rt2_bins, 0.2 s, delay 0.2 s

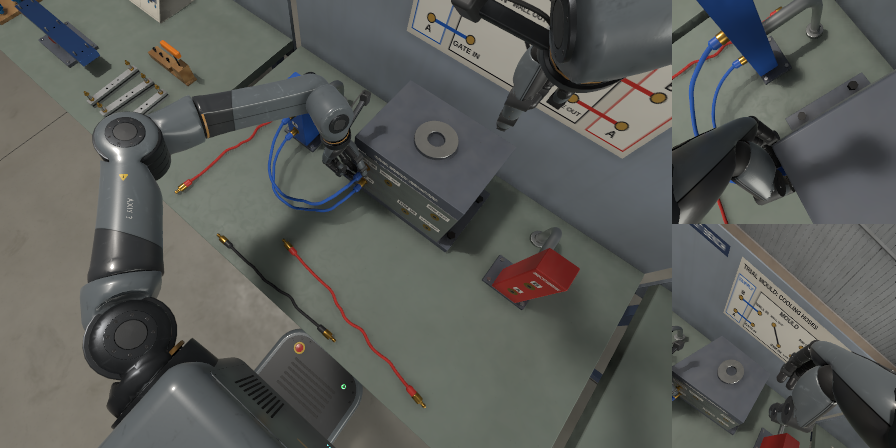R 591 5 553, 0 0 -100, 100 0 0, 30, tips 17 24 124, 26 70 125, 6 70 125, -13 40 67. L 604 217 140, 10 -70 -71, 3 -71 70, 18, tips 16 -29 123, 25 -64 124, 6 -65 125, -14 -43 57. Base. Camera 250 6 871, 27 21 -94, 63 -78 0

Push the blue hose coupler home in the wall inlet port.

0 128 128 128 128 128 128 175 128 128 128 128 128 128 128 128 128 128 128 128 117 127 127 127 124 125 202 128 128 128 128 128 128 128 128 128 128 129 132 128 128 128
